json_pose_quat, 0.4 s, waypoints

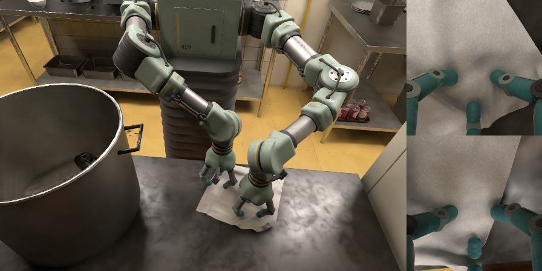R 465 107 16, 0 0 -100, -61 -79 0, 44, tips 0 -30 147, 26 15 146, -26 15 147. L 560 207 15, 0 0 -100, 46 89 0, 43, tips 0 29 146, 25 -16 146, -25 -15 146. Camera 960 82 693, -72 -4 -70, -9 100 3
{"right": {"position": [0.465, 0.107, 0.016], "rotation": [0.001, 0.947, -0.321, 0.002], "gripper": 0.044, "thumb": [0.000, -0.030, 0.147], "index": [0.026, 0.015, 0.146], "middle": [-0.026, 0.015, 0.147]}, "left": {"position": [0.560, 0.207, 0.015], "rotation": [0.000, -0.235, -0.972, 0.002], "gripper": 0.043, "thumb": [0.000, 0.029, 0.146], "index": [0.025, -0.016, 0.146], "middle": [-0.025, -0.015, 0.146]}}

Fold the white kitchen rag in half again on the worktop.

{"right": {"position": [0.432, 0.109, 0.016], "rotation": [-0.002, 0.957, -0.289, -0.002]}, "left": {"position": [0.565, 0.216, 0.012], "rotation": [0.004, -0.192, -0.981, 0.001], "gripper": 0.044, "thumb": [0.000, 0.030, 0.146], "index": [0.025, -0.015, 0.147], "middle": [-0.027, -0.015, 0.147]}}
